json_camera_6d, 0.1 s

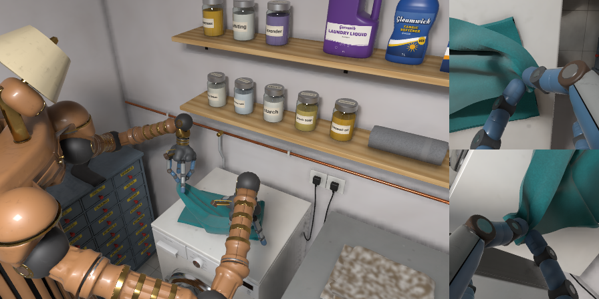R 62 288 1326, -6 61 79, 69 -54 47, 1, tips 0 -7 177, 116 0 177, 0 13 178, -124 0 174. L -211 145 1582, -9 95 29, -97 -2 -23, 1, tips 0 11 176, 116 0 177, 1 -10 176, -115 0 177. Camera 2014, -3 -84 -55
{"right": {"position": [0.062, 0.288, 1.326], "rotation": [-0.718, -0.573, 0.395, 0.693, -0.542, 0.475], "gripper": 0.001, "thumb": [0.000, -0.007, 0.177], "index": [0.116, 0.000, 0.177], "middle": [0.000, 0.013, 0.178], "ring": [-0.124, 0.000, 0.174]}, "left": {"position": [-0.211, 0.145, 1.582], "rotation": [0.209, 0.304, -0.930, -0.974, -0.025, -0.227], "gripper": 0.001, "thumb": [0.000, 0.011, 0.176], "index": [0.116, 0.000, 0.177], "middle": [0.001, -0.010, 0.176], "ring": [-0.115, 0.000, 0.177]}}

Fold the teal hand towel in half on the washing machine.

{"right": {"position": [0.078, 0.270, 1.304], "rotation": [-0.719, -0.605, 0.341, 0.690, -0.566, 0.452], "gripper": 0.000, "thumb": [0.000, 0.011, 0.164], "index": [0.116, 0.000, 0.177], "middle": [0.000, -0.016, 0.157], "ring": [-0.130, 0.000, 0.170]}, "left": {"position": [-0.225, 0.125, 1.550], "rotation": [0.343, 0.230, -0.911, -0.934, -0.025, -0.358], "gripper": 0.000, "thumb": [0.000, -0.006, 0.165], "index": [0.116, 0.000, 0.177], "middle": [0.000, 0.015, 0.158], "ring": [-0.115, 0.000, 0.177]}}
